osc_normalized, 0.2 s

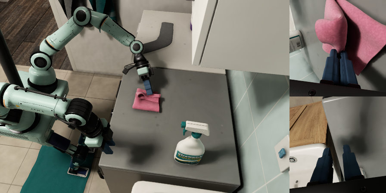R 409 -295 133, 29 -1 -96, 1 100 -1, 22. L 516 55 48, 37 -66 -65, 2 71 -71, 6. Camera 577 -624 872, -8 62 -78, 99 13 1

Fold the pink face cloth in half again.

[0.000, 0.000, 0.000, 0.000, 0.000, 0.000, 0.53, -0.002, 0.002, -0.003, -0.016, -0.002, -0.008, 0.88]
